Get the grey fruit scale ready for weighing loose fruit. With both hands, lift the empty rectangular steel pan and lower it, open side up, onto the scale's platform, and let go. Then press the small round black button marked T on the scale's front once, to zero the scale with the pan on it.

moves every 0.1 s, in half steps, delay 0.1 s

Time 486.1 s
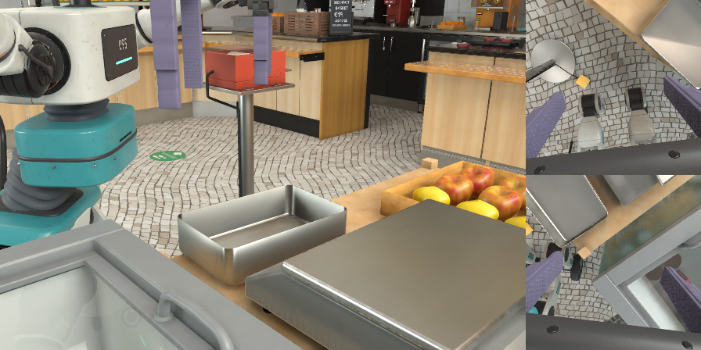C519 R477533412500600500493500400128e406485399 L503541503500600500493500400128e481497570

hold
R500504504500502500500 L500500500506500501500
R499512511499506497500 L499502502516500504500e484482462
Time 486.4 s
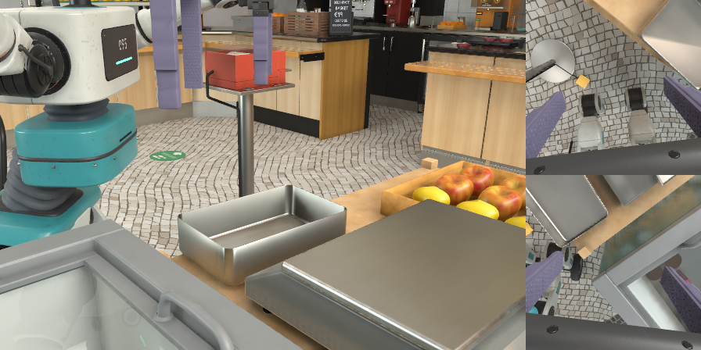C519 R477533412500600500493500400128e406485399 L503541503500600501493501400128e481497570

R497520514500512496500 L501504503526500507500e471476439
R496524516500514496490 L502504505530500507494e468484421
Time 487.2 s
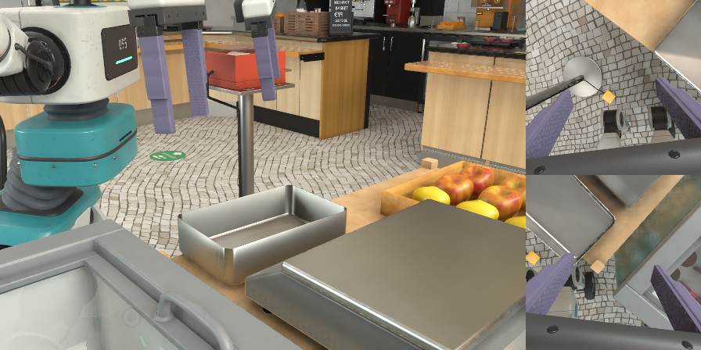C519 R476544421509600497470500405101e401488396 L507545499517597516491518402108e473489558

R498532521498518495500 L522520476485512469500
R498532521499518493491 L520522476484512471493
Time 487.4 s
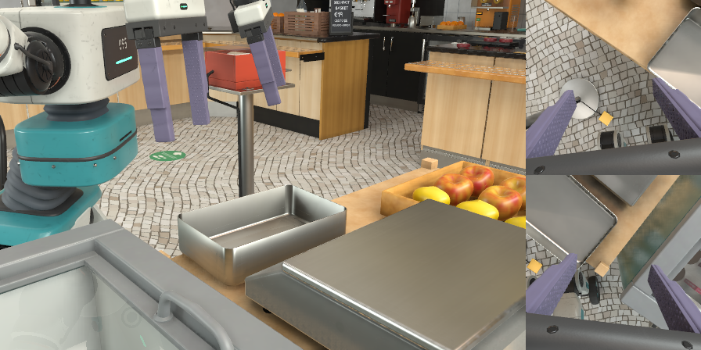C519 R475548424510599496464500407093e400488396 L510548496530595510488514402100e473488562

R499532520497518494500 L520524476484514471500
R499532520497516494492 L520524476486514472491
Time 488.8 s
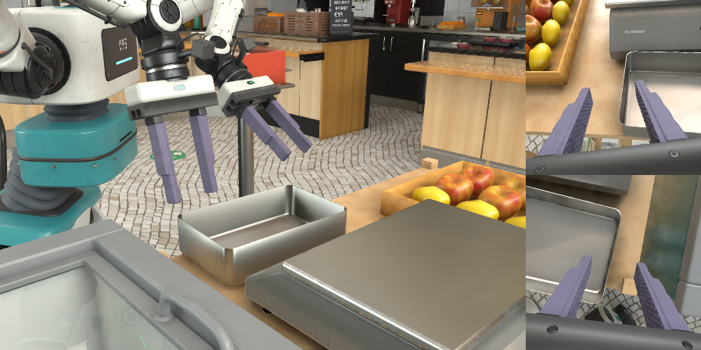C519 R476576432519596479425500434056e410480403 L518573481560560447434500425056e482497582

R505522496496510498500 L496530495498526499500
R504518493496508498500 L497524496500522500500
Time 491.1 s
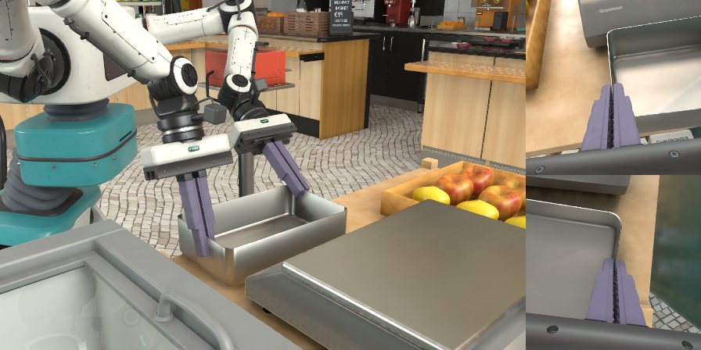C519 R481596428519595475421500439003e427485403 L521590477549559436421500439003e487514586

hold
R499476502500500500500 L500476500
R500450500 L501448498e488450498
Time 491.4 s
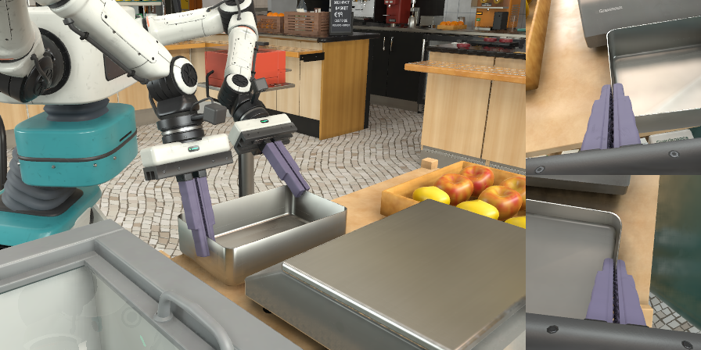C519 R481596428519595476421500439003e426485403 L521590477549559436421500439003e487514586

R505424498 L504422497e479426498
R512410495 L510410494e471418496
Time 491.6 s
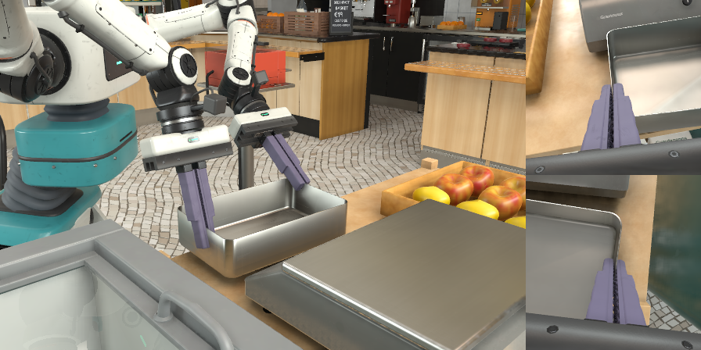C519 R481591428519595476421500439003e423484403 L521585477549559436421500439003e486509586

R535414482498498499500 L531414485498498499500e469426481
R559428470498494499500 L549428476498494499500
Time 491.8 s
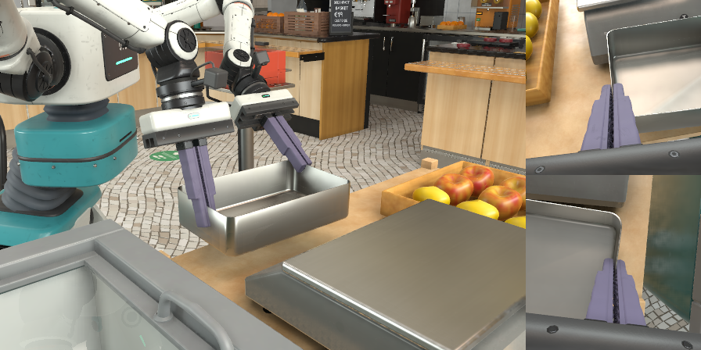C519 R483579427519595476421500439003e416481403 L523573476549559436421500439003e481496584

R575442461500490500500 L557442474500490500500
R580452457500486500500 L558452472500486500500
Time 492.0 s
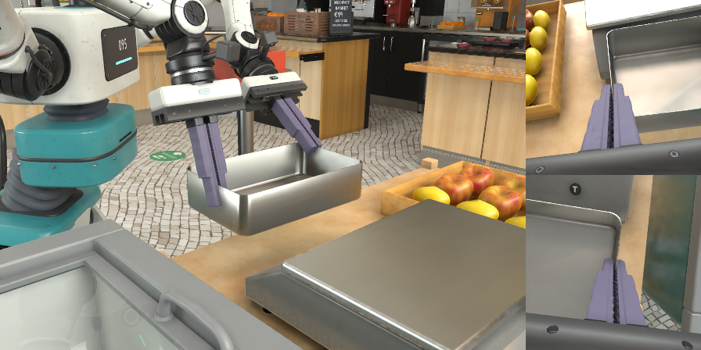C519 R488573424519595476422500437003e416481403 L527567474550559437422500437003e479493581

R585468452498486499500 L559466470498486499500
R591484454498486499500 L564482469498486499500
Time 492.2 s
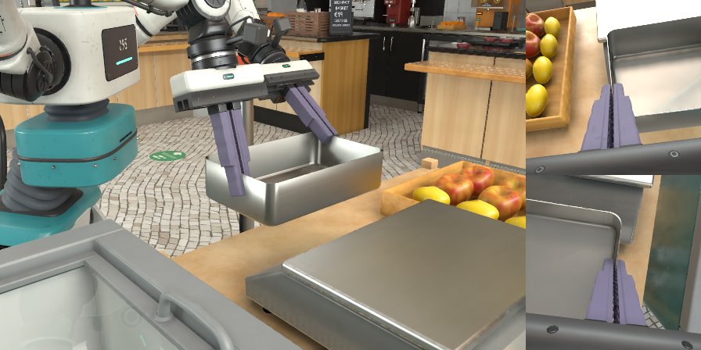C519 R497568419520595478425500434003e419481403 L534561471553560440425500434003e476488575

R594494453498486499500 L567494468498486499500
R592498452498486499500 L565496467499486497500e514542453
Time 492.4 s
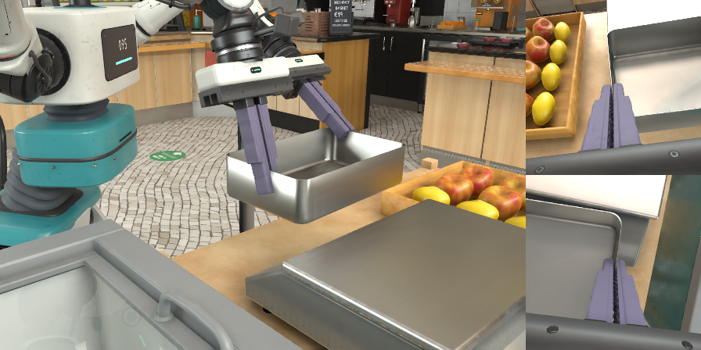C519 R507566414521595479429500430003e424483404 L541559467556560443429500430003e476489569

R591498454499486497500 L563496468499486497500e517554459
R585500457498488499500 L559498470496488498500
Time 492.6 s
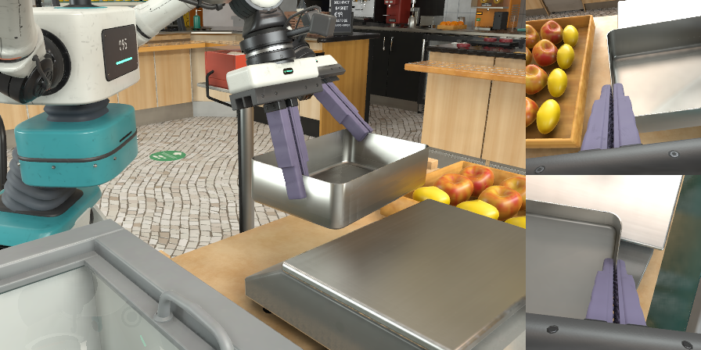C519 R520566407522595480434500425003e434486406 L550559463560560447434500425003e478496561

R571500465498490499500 L550500475496490498500
R553500474498492499500 L540498481499492497500
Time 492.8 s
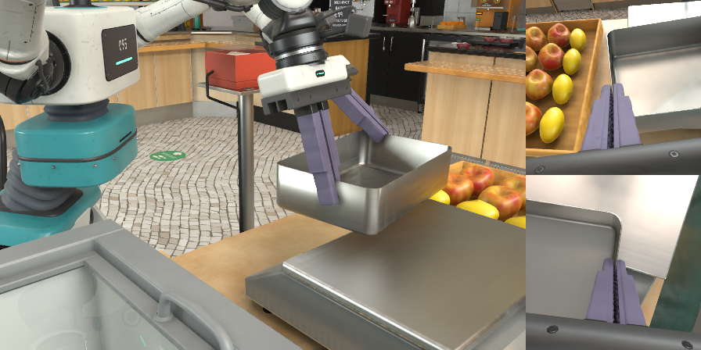C519 R527566403523595481437500422003e438488407 L555559460562560449437500423003e479499559

R528498486 L522498489
hold
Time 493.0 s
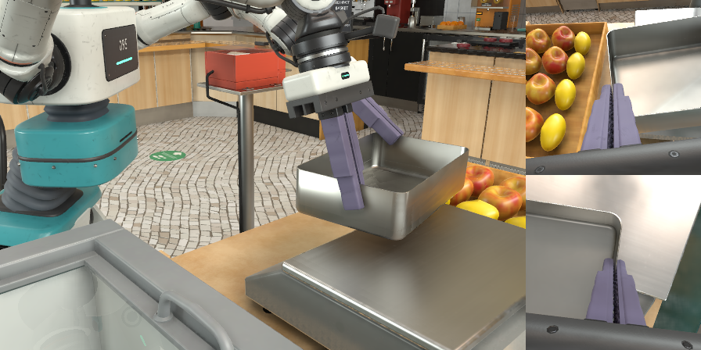C519 R533566400524595482439500421003e442490409 L559559458564560451439500421003e479504554

hold
hold
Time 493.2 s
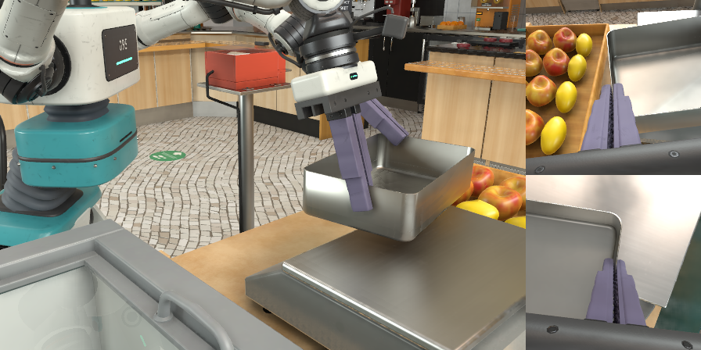C519 R534566400524595482440500420003e443490409 L560559458564559451439500420003e479504554

R500500500
Le508512507
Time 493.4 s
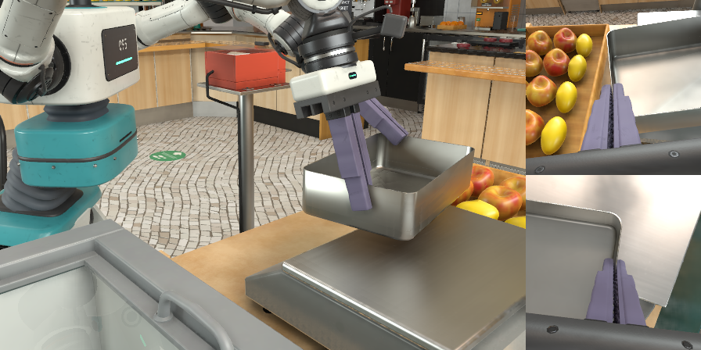C519 R534566400524595482439500420003e443490409 L560559458564559451439500421003e479504554

Le515526515
Le517532516
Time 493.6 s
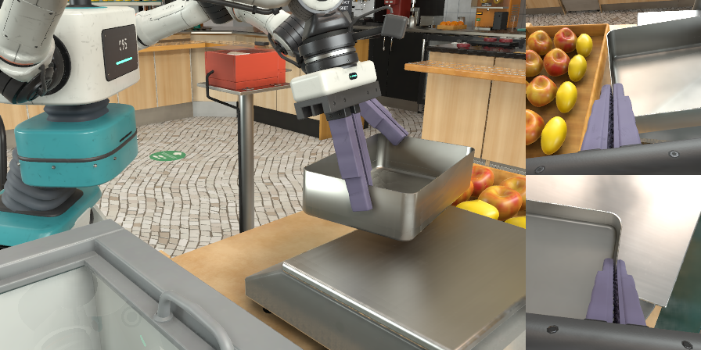C519 R534566400524595482440500420003e443490409 L560559458564559451439500420003e480505554

L500498500498500499500e517536516
Le514534512
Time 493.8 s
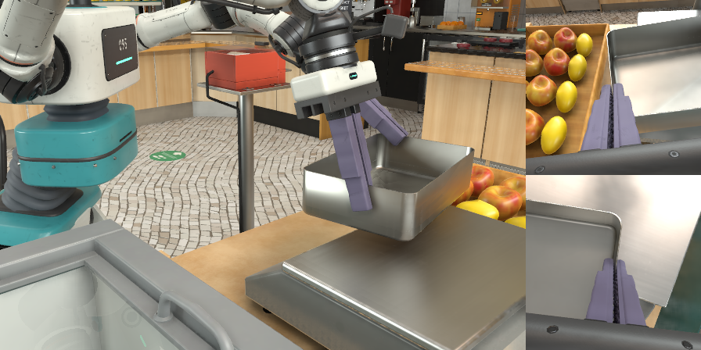C519 R534566400524595482440500420003e443490409 L560559458564559451439500420003e481509556

R503500499 L504498497e510534507
R515500492 L515500492
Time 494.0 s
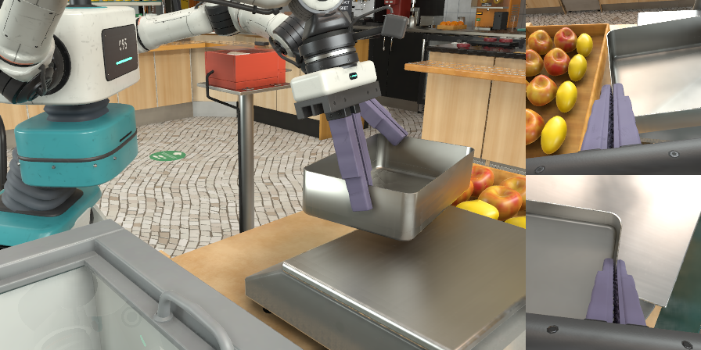C519 R534566400524595482440500420003e443490409 L560559458564559451440500420003e483513557

R525504486 L527504487
R525512486 L525512486
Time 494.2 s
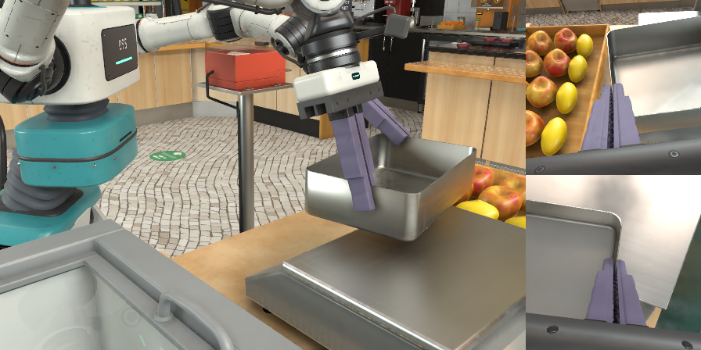C519 R536566399524595482440500420003e445491410 L561559457564559451439500420003e483516556

R519520490 L521518491
R509520496 L512518495
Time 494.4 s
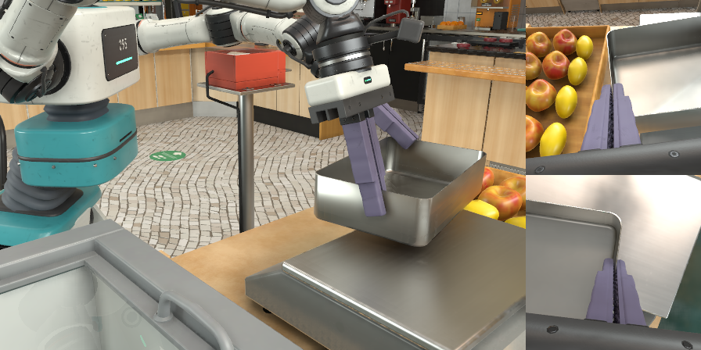C519 R539568397524595482440500420003e449494411 L565561455564559451439500420003e482520552

R501516498 L504514497
L500508500
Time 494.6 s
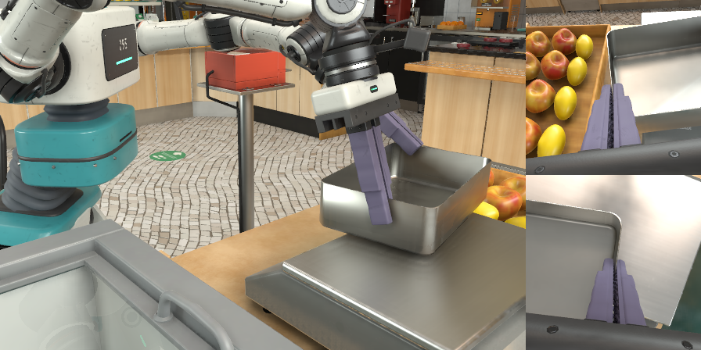C519 R540570397524595482439500420003e449494411 L566563455564559451439500421003e482521551

hold
hold
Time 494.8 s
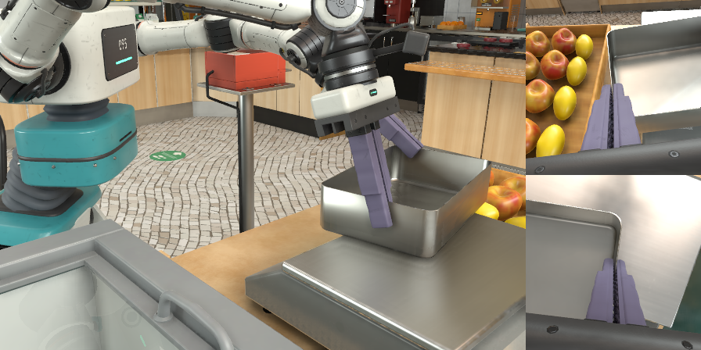C519 R540570397525595481439500420003e449494411 L566564455564558451439500421003e482521551

L500504500500500500540
L500504500500500500540
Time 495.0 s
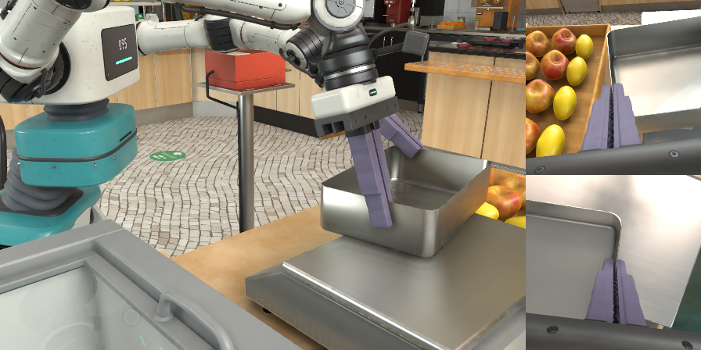C519 R540570397525595481439500420003e449494411 L566564455565558451439500421003e482521551

L501504498500500500540
R500504500 L501502498500500500538
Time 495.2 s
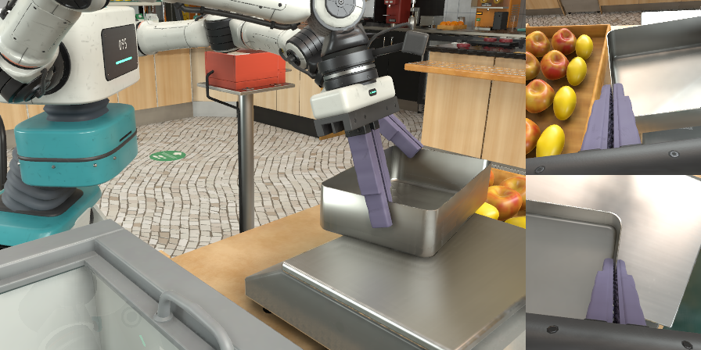C519 R540570397525595481439500420003e449494411 L566564455565558451439500421006e482521551

hold
R500502500500500500500
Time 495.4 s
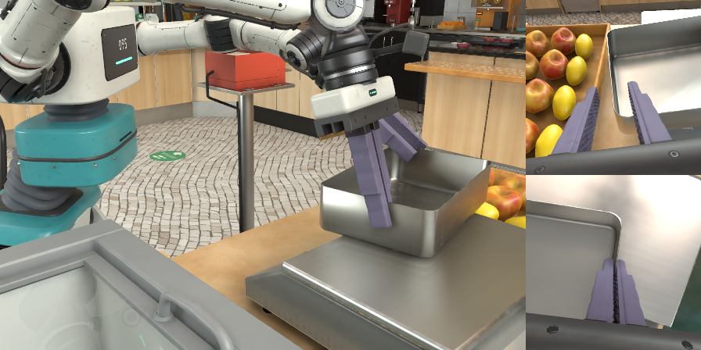C519 R540570397525595481439500420003e449494411 L566564455564558451439500421043e482521551

R499502497 L499496502
R499502490500502500500 L491480509
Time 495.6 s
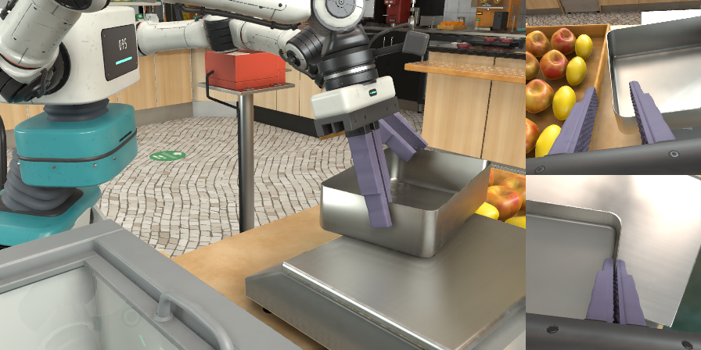C519 R540570397525595481439500420003e449494411 L566564454565558451439500421043e482521551

R497502480500504500500 L483462514502498501531
R492502468500508500500 L477448517
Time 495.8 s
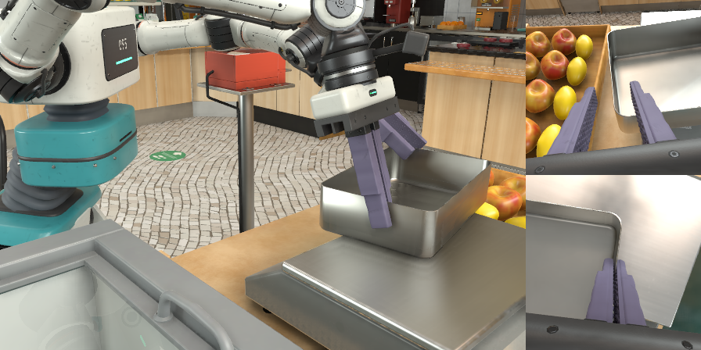C519 R540570396525595481439500421003e449494411 L565562455565558451439500421044e483520553

R491502459500512500500 L474444518499500502540
R489502449500516500500 L477446517500502500534
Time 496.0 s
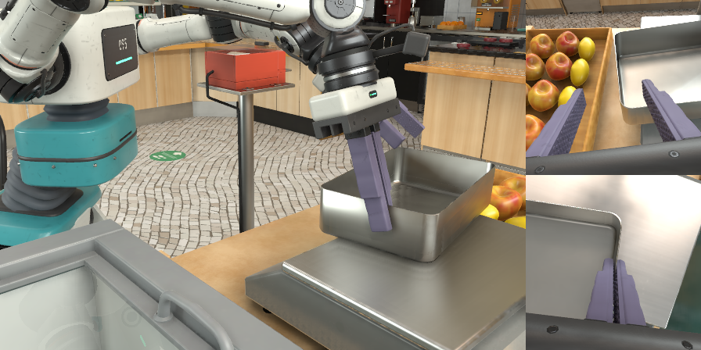C519 R539570393524595481437500422003e448495410 L562556457565559452440500420075e483515556

R487502443500516500500 L481454515500502500533
R487502443500516500500 L484462512
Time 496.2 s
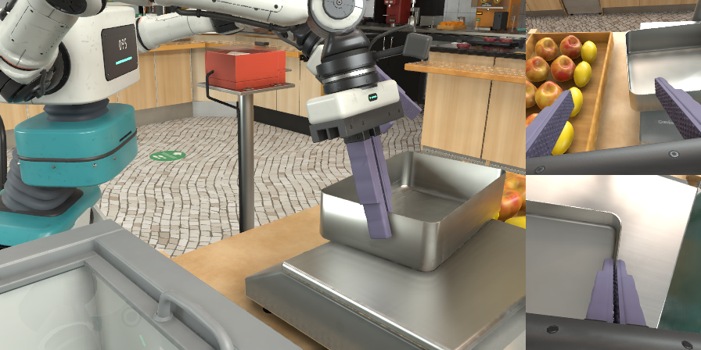C519 R538570388523595479433500426003e448496409 L560550459565559451440500420109e483511560

R488502450500514500500 L489472508
R491502461500512500500 L494488503
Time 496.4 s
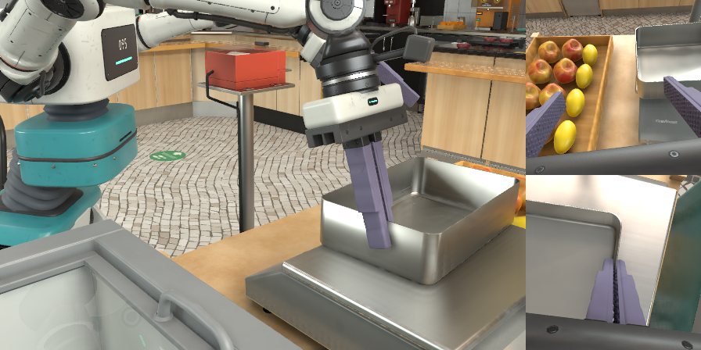C519 R536570380521595478428500431003e448497408 L557545461565558451439500420128e483507563

R495504472500508500531
R498504487
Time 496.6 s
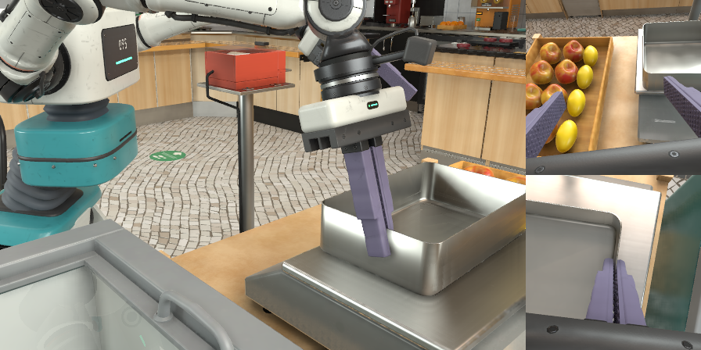C519 R535570377521595477425500433003e448498408 L557544461564558451439500421128e483507563

L503500499
hold
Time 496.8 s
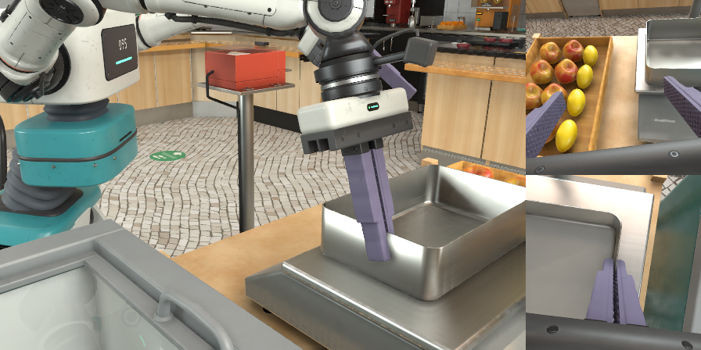C519 R535570375520595477425500434003e448498408 L557544461564558451439500421128e483507563

hold
hold
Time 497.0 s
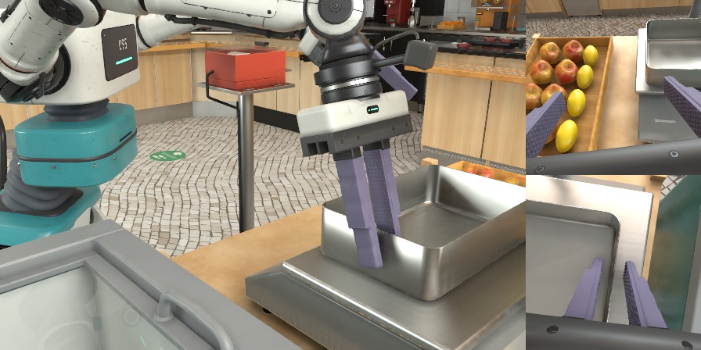C519 R535571375520595477424500435034e448498408 L557544461564559451439500421128e483507563

R502498501
hold
